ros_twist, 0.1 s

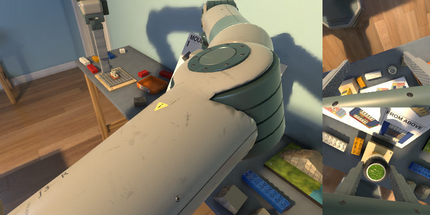R 651 190 163, -1 1 -100, 45 -89 -1, 59. L 398 397 298, 0 0 -100, 0 100 0, 128. Camera 342 -256 559, 27 77 -58, 92 -38 -6

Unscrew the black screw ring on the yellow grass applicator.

right_twist: {linear: {x: 0.001, y: -0.006, z: 0.000}, angular: {x: -0.02, y: 0.01, z: 0.44}}
right_gripper: {position: 0.054}
left_twist: {linear: {x: 0.000, y: 0.000, z: 0.000}, angular: {x: 0.00, y: 0.00, z: 0.00}}
left_gripper: {position: 0.128}
